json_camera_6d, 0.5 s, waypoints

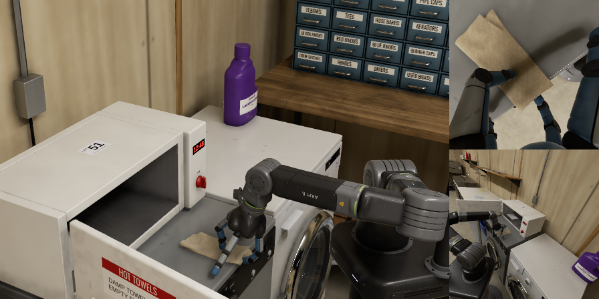R 25 262 1691, -28 79 55, 84 48 -26, 49, tips 0 -32 147, 114 0 129, 0 33 146, -112 0 132. Camera 1845, 2 -90 -44
{"arm": {"position": [0.025, 0.262, 1.691], "rotation": [0.469, -0.385, 0.795, 0.838, 0.480, -0.261], "gripper": 0.049, "thumb": [0.000, -0.032, 0.147], "index": [0.114, 0.000, 0.129], "middle": [0.000, 0.033, 0.146], "ring": [-0.112, 0.000, 0.132]}}

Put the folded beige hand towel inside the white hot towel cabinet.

{"arm": {"position": [0.029, 0.254, 1.685], "rotation": [0.468, -0.387, 0.795, 0.875, 0.332, -0.353], "gripper": 0.027, "thumb": [0.000, -0.020, 0.147], "index": [0.115, 0.000, 0.129], "middle": [0.000, 0.022, 0.147], "ring": [-0.115, 0.000, 0.130]}}
